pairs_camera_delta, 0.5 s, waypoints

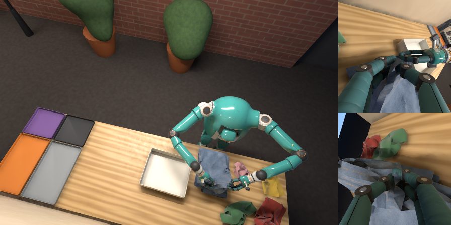R 327 567 1431, 58 75 33, -80 43 42, 0, tips 0 -6 146, 12 3 146, -12 5 148. L 448 546 1364, -82 47 34, -56 -79 -25, 0, tips 0 8 146, 12 -5 147, -12 -8 147. Base. Camera 2483, 5 -48 -87

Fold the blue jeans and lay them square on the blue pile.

R: position x=+13 y=-34 z=-14 rotation rx=-3.4 ry=-0.8 rz=+0.4 thumb thumb_x=+0 thumb_y=+27 thumb_z=-17 index index_x=+0 index_y=-19 index_z=-11 middle middle_x=+0 middle_y=-25 middle_z=-14 | L: position x=+4 y=-47 z=-32 rotation rx=-4.6 ry=-1.0 rz=+0.1 thumb thumb_x=+0 thumb_y=-29 thumb_z=-18 index index_x=+0 index_y=+20 index_z=-12 middle middle_x=+0 middle_y=+23 middle_z=-12 | base forward=+0 left=+0 turn_left=+0.0
